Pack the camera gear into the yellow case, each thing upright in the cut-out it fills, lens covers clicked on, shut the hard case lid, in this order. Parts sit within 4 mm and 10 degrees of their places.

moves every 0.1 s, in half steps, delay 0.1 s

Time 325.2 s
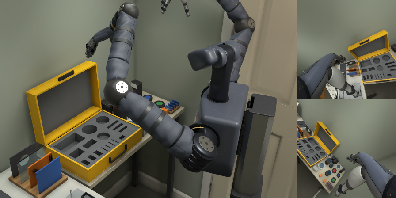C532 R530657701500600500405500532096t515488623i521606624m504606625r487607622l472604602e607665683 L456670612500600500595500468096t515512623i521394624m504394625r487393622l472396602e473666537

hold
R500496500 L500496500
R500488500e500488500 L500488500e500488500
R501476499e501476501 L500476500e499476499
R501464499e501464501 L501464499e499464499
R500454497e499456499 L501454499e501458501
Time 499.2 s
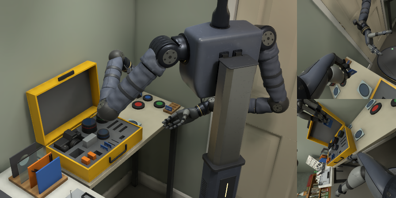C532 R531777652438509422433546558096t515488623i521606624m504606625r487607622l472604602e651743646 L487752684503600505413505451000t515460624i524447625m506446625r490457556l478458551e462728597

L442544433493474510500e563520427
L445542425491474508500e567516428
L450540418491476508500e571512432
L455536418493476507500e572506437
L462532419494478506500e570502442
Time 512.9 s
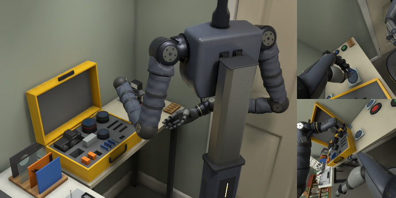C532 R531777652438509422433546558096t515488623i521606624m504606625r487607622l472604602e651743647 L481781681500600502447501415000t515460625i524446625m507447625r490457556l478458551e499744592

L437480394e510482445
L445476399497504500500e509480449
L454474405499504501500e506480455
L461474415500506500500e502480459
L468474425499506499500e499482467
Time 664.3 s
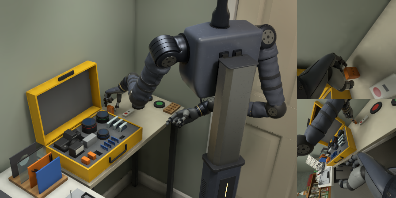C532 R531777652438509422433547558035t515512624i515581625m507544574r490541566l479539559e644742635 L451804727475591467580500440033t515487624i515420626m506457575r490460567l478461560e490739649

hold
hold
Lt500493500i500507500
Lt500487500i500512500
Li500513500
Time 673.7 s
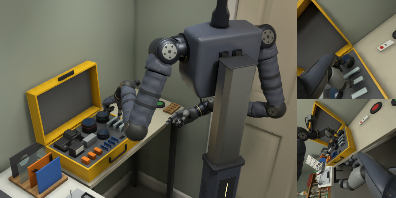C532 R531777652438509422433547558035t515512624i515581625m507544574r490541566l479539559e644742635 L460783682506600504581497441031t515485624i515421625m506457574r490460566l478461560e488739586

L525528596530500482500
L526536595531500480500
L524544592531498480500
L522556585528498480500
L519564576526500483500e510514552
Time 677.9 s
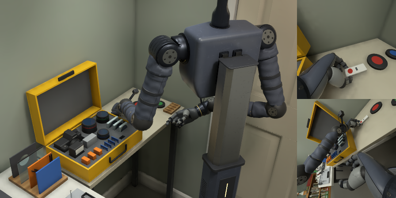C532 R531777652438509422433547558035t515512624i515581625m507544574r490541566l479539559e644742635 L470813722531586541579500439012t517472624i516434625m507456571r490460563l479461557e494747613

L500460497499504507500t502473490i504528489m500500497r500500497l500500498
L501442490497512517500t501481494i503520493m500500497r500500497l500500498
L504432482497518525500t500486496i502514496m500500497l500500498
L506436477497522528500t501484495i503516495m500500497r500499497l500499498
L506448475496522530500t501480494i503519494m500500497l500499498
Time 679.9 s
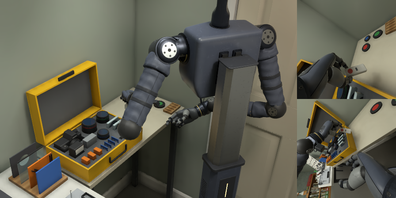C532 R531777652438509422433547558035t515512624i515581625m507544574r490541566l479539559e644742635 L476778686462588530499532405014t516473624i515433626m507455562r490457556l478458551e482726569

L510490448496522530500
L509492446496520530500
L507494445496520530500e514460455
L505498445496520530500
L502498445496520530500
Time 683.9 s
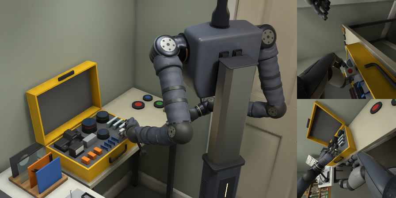C532 R531777652438509422433547558035t515512624i515581625m507544574r490541566l479539559e644742635 L471789648433553552439499421014t517473624i515433626m507455562r490457556l478458551e529718554

L500512500
L500510500
L500508500
L501508499
hold
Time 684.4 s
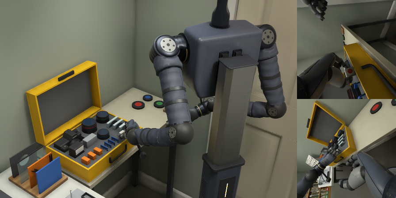C532 R531777652438509422433547558035t515512624i515581625m507544574r490541566l479539559e644742635 L471792648433553552439499421014t517473624i515433626m507455562r490457556l478458551e530720556

L500502500499500501500
Lt501482495i502519494
L500502500t501479494i503522493
Lt502476492i504524491
Lt501488497i502512497
L500500500t501500500i500499500
Lt500502500i500498500
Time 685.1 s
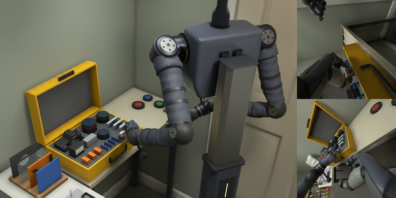C532 R531777652438509422433547558035t515512624i515581625m507544574r490541566l479539559e644742635 L471792648432552552439499421014t516474624i515433626m507455562r490457556l478458551e530720556

L500498500t500503500i500497500
Lt500503500i500497500
L500496500t500506500i500494500m500501503r500501502l500501501
L500490500m500501507r500500504l501503503
L500482500t499503500m500501509r500501504l500501504
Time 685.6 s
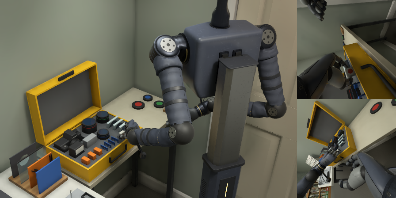C532 R531777652438509422433547558035t515512624i515581625m507544574r490541566l479539559e644742635 L471791648432553552439499421024t516480624i515426626m507456565r490458558l478460552e530719555

L500474500r500503504l500501503
L500468500m500500505r500502504l501501506
L500472500r500501505
hold
Li500501500
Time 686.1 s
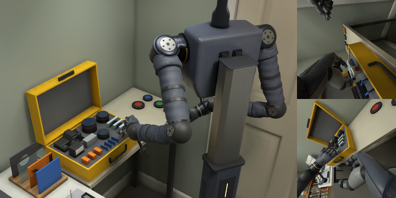C532 R531777651438509422433547558035t515512624i515581625m507544574r490541566l479539559e644742635 L471785648432553551439499421025t515481624i515425626m507457574r490460565l479461559e527715552

Lr500500501
hold
Lt500501500i501498500m499500501
Lt500507501i501490501m499499509
Lt500518501i501480501m498487534
Lt500523500i505475499m498456548
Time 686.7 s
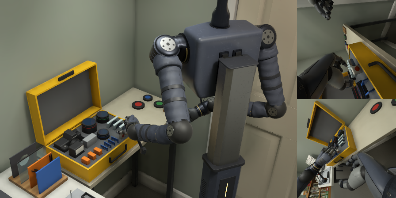C532 R531777652438509422433547558035t515512624i515581625m507544574r490541566l479539559e644742635 L471785648432553552439499421038t515488625i516415627m506456588r490460566l479461559e527715552

Lt500522498i506480498m499442538
Lt500515497i507488498m502458516
Lm502477501
Lm502490499
hold
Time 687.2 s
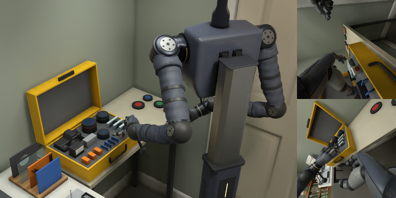C532 R531777652438509422433547558035t515512624i515581625m507544574r490541566l479539559e644742635 L471785648432553552439499421096t515512623i524394624m506397625r490460566l479461559e527715552

Lm500497500
hold
Lt500496501i500503501m500503500
L501496513500498497500t500494501i500506501m500506500
L504490530499494493500t500495501
L505488542497492489500
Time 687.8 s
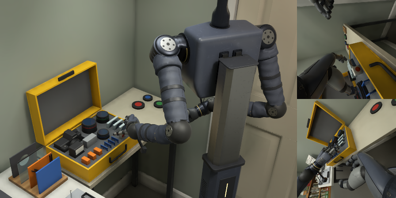C532 R531777652438509422433547558035t515512624i515581625m507544574r490541566l479539559e644742635 L472784651432554550440500420092t515507624i524400625m506399625r490460566l479461559e523715551

L507492544497492489500m500501500
L507494544500492489500
L507494541500492489500
L507496538497492489500
L508498554496490484500
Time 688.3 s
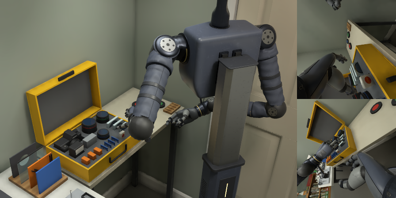C532 R531777651438509422433547558035t515512624i515581625m507544574r490541566l479539559e644742635 L473783662435562544447504415092t515506624i524400625m506400625r490460566l479461559e486711553

L514496579494484477500
L515498595492482474500
L516502599490482473500
L516504599492480472500
L516504599493480470500
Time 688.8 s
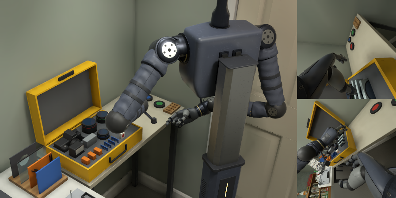C532 R531777652438509422433547558035t515512624i515581625m507544574r490541566l479539559e644742635 L478784686445578529464508407091t515506624i524400625m506400625r490460566l479461559e469724578

L518504601494480472500
L516508599494480472500
L516510599494480472500
L515512600494480472500
L514516599494480472500
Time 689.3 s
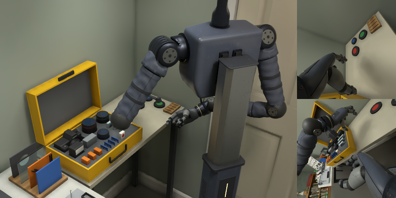C532 R531777652438509422433547558035t515512624i515581625m507544574r490541566l479539559e644742635 L482786709461590516482510402091t515506624i524400625m506400625r490460566l479461559e472736599

L515518598494480472500
L514522596494480472500
L514526596494480472500
L512536592493480473500
L511544588493480473500
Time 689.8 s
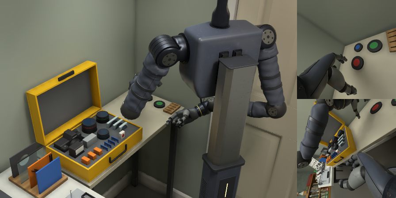C532 R531777652438509422433547558035t515512624i515581625m507544574r490541566l479539559e644742635 L487793735484599505503505400091t515506624i524400625m506400625r490460566l479461559e481742627

L507550569496484476500e526488581
L503550548499488484500e512486561
L500544525500492492500e507490538
L500534511
L499520501501498499500
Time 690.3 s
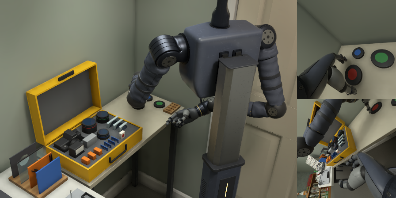C532 R531777652438509422433547558035t515512624i515581625m507544574r490541566l479539559e644742635 L489806749500600500515500401091t515506624i524400625m506400625r490460566l479461559e488739648

hold
hold
L500500500
hold
L500506500
L500514500497500500500
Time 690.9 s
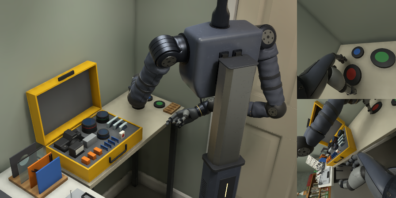C532 R531777652438509422433547558035t515512624i515581625m507544574r490541566l479539559e644742635 L489807750500600500516500401091t515506624i524400625m506400625r490460566l479461559e488739648

L500522500
L500526500
L500522500
L500512500
L500506500
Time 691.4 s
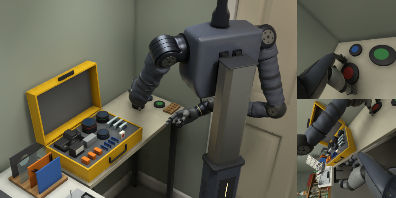C532 R531777652438509422433547558035t515512624i515581625m507544574r490541566l479539559e644742635 L489813750500600499516499401091t515506624i524400625m506400625r490460566l479461559e490739650

hold
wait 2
Lt500498501i500502501m500502501
Lt500489500i500510500m500510500
Lt500487500i500513500m500513500
L500502497t500489500m500512500
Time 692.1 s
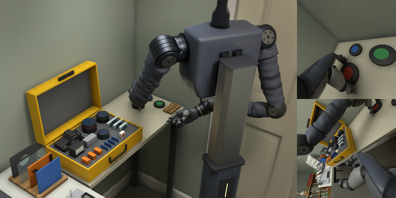C532 R531777652438509422433547558035t515512624i515581625m507544574r490541566l479539559e644742635 L489813750500600499516499401085t515503625i524404626m506402625r490460566l479461559e490739650

Lt500501500i500499500m500512500
Lt500493500i500502500m500502500
Lt501481500i499507501m500504500r500500497l500499498
Lt501471498i499512500m500507499l501500497
Lm500510499r500500497l501500497
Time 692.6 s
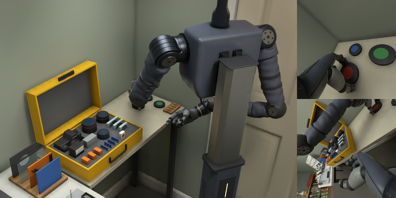C532 R531777651438509422433547558035t515512624i515581625m507544574r490541566l479539559e644742635 L489813749500600499516499401071t515496624i524410626m506410625r490460564l479461558e490739650

Li499513500m500512499r500500497l501500497
L499502501r500500497
Lr500500497l500500498
Lt503475498r500500497l500500498
L500492500
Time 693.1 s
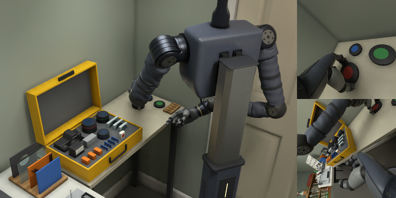C532 R531777651438509422433547558035t515512624i515581625m507544574r490541566l479539559e644742635 L489813749500600499516499401069t514495624i524411626m506411625r490460560l479461554e490739650

L500474500r500499498l500499498
L499472501
L499484501
Lr500499499l500499499
L501498501
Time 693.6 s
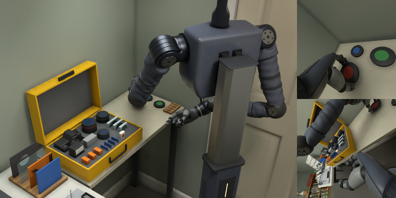C532 R531777652438509422433547558035t515512624i515581625m507544574r490541566l479539559e644742635 L489809749500600499516499401069t515495624i524411626m506411625r490459558l479460552e489739649

hold
Lr499499499l500499499
Le520508497
Le534512497
Le537510497
hold
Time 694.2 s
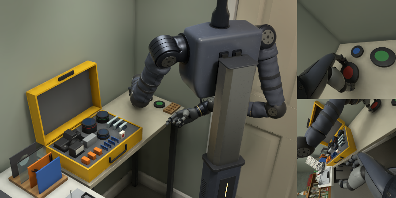C532 R531777652438509422433547558035t515512624i515581625m507544574r490541566l479539559e644742635 L489809749500600499516499401069t515495624i524411626m506411625r490458556l478458551e494741648

hold
hold
hold
hold
hold
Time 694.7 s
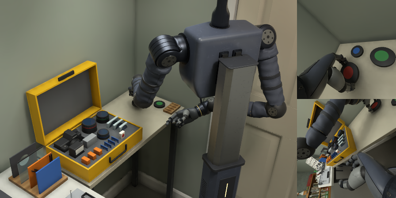C532 R531777652438509422433547558035t515512624i515581625m507544574r490541566l479539559e644742635 L489809749500600499516499401069t515495624i524411626m506411625r490458556l478458551e495741648

L497480497
L493460490
L479444470
L468434450
L458436435
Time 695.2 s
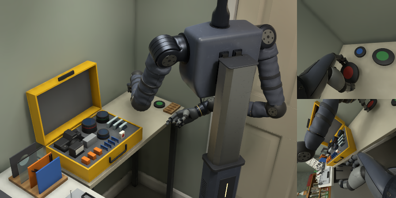C532 R531777652438509422433547558035t515512624i515581625m507544574r490541566l479539559e644742635 L485798744500600499516499401069t515495624i524411626m506411625r490458556l478458551e490742640

L452448426e448500425
L450458421e447494421
L447464418e452490421
L447470418
L447474415
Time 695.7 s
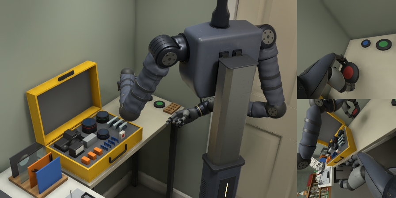C532 R531777652438509422433547558035t515512624i515581625m507544574r490541566l479539559e644742635 L473787725500600500516500401069t515495624i524411626m506411625r490458556l478458551e480742623

L447478415t500475498r500499500
L447480415
L445482416500502500500
L444486415
L442488416
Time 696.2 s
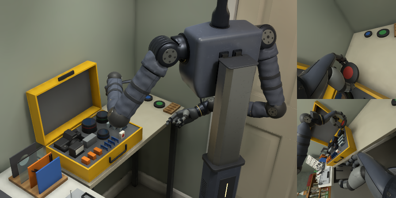C532 R531777652438509422433547558035t515512624i515581625m507544574r490541566l479539559e644742635 L457781700499600500515500401069t514494624i524411626m506411625r490457556l478458551e467732596

L441490418
L438492418
L438494418e482444433
L435498420t503475498
L435500426
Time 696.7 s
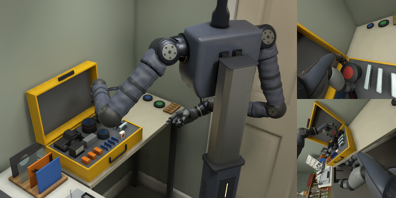C532 R531777652438509422433547558035t515512624i515581625m507544574r490541566l479539559e644742635 L442779680500600500515500401069t514494624i524411626m506411625r490457556l478458551e462720581

L444502437
L455504452
L469506466500500500500t500486497i500512499m500512499
L482506479t498514502i501498500m500499501r500502507l501502507
L507498507t498518502
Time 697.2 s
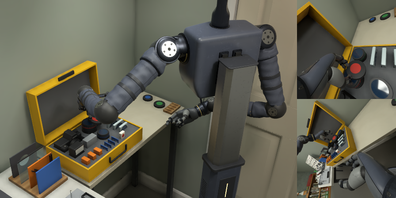C532 R531777652438509422433547558035t515512624i515581625m507544574r490541566l479539559e644742635 L429780666500600500515500401028t516470623i523427625m506426624r490458558l478459552e459709571

Lt499516502
Lr500500502
L500500500r500500502l500500502
Lr500500502
L500496500t500505500i500495500m500495500
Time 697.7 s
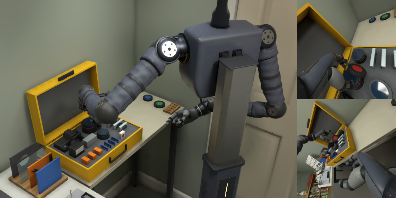C532 R531777652438509422433547558035t515512624i515581625m507544574r490541566l479539559e644742635 L431779668500600500515500401051t515486624i524421626m506421625r490459564l479460558e459709572

L501486501500498503500t500513500i500487500m500487500r500501501
L506478503497496506500t500519500i500481500m500481500r500501501
L513480504497492511500m500485500
L517482506496490518500l500501501
L523486509493486524500
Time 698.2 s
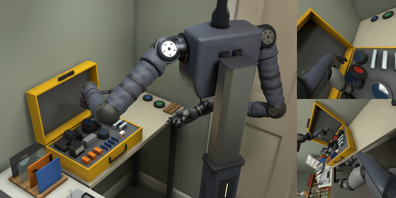C532 R531777652438509422433547558035t515512624i515581625m507544574r490541566l479539559e644742635 L433775668491600497520499402090t515506625i524401626m506401625r490460566l478461559e462711571

L527488513493484530500
L532492516493482530500
L534496517493482530500
L532502516491482531500
L531506514491482531500
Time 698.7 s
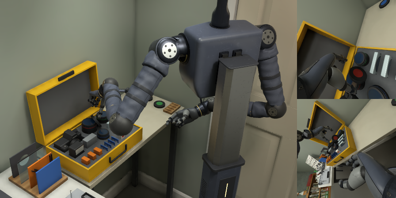C532 R531777652438509422433547558035t515512624i515581625m507544574r490541566l479539559e644742635 L440773671467593487536500407091t515506625i524401626m506400625r490460566l478461560e476727576

L528510514493482530500
L525514514493482530500
L521516510491484531500
L516516507493484530500
L508512506494486525500
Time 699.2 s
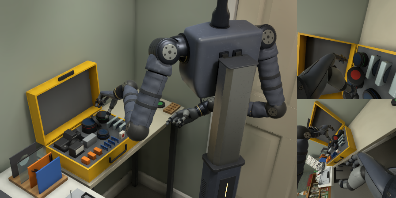C532 R531777652438509422433547558035t515512624i515581625m507544574r490541566l479539559e644742635 L445776674448582475549505413091t515506625i524401626m506400625r490460566l478461560e489738584

L503510503494490520500
L499508499496494513500
L499506499497496508500
L499504499
L499500499500498503500
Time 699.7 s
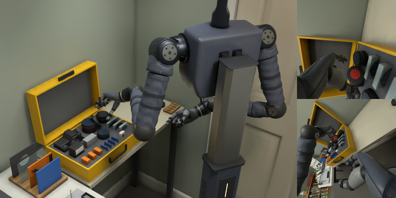C532 R531777652438509422433547558035t515512624i515581625m507544574r490541566l479539559e644742635 L445778674439573468554509416091t515506625i524401626m506400625r490460566l478461560e496742589

L499500499
hold
hold
L499504501503498503500t500499500i500501500m500502500
L497508500506494509500t500497501l501500499
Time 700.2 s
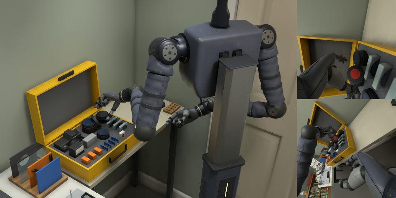C532 R531777652438509422433547558035t515512624i515581625m507544574r490541566l479539559e644742635 L445778674439572468555510417091t515506625i524401626m506400625r490460566l478461560e496742589

L494516497511486514500t500491502i500504501m500505501r500499498l501499498
L490522496514482520500t500498500i499500500m500501500r500499500l500499500
L490526496514482523500t500495500i500502500m500503500r500500499l500500499
L490524496514482523500t500491501i500504501m500504500r500500497l500500497
L490520496510488516500t500504499i500499500m500498500r500500501l500500501
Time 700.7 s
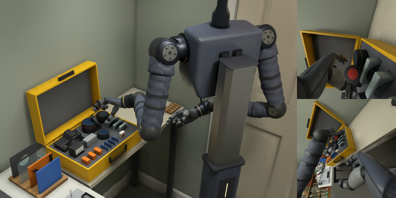C532 R531777652438509422433547558035t515512624i515581625m507544574r490541566l479539559e644742635 L442784673431565466563530429078t515498626i524404626m506406625r490460564l479461558e503745593

L489516494506494509500i500498499r500500502
L486512494r500500502l500500502
L486510494501498501500r500500501
L489510494
L493508496
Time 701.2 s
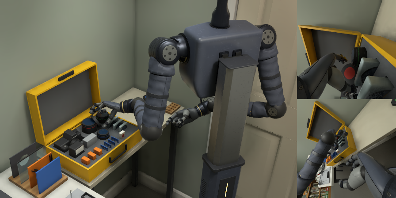C532 R531777652438509422433547558035t515512624i515581625m507544574r490541566l479539559e644742635 L439787671430563466564535432087t515504625i524402625m506402625r490460566l478461559e503745593

L494506497
L496504499
L497502497
L499502499
hold
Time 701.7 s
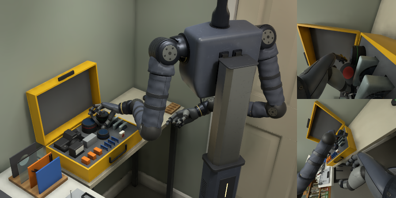C532 R531777652438509422433547558035t515512624i515581625m507544574r490541566l479539559e644742635 L438788671430563466564535432087t515504624i524402625m506402625r490460566l478461559e502745593

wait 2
Lt500492500i500509500m500508500
Lt500488500i500513500m500512500
Lt500489500i500512500m500512500
Lt500501500i500501500m500507500
Lt500491501i499503501m500501500r500500499l501500499
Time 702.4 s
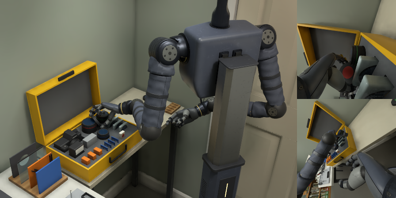C532 R531777652438509422433547558035t515512624i515581625m507544574r490541566l479539559e644742635 L438788671430563466564535432072t515498624i524411625m506412626r490460566l478461559e502745593

Lt501481500i499508500m500504499r500500497l501500497
Lt501473499i499511500m500508499
Lt501476499i499512500r500500497l501500497
Lt501476499i499514500m500511499r500500497l501500498
Ll500500498
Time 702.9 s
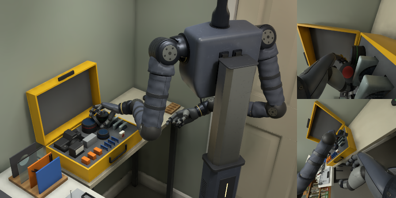C532 R531777652438509422433547558035t515512624i515581625m507544574r490541566l479539559e644742635 L438788671430563466564535432070t515496625i524410625m506411625r490460563l479461556e502745593

L500498500r500500497l500500498
hold
L500494500t502476498r500499497l500499498
L500484500
L501478499501500496500
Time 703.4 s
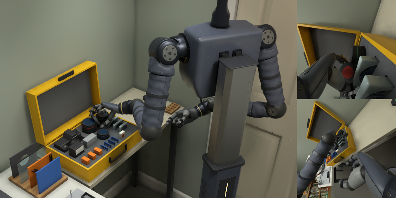C532 R531777652438509422433547558035t515512624i515581625m507544574r490541566l479539559e644742635 L438787671430563466564535432070t515496625i524411625m506412625r490459559l479460553e502745593

L499476499504502490500r500499498l500499498
L497476497510502484500e487492482
L494472494516502476500
L490472493517502469500r499499499l500499500
L489474494519502468500
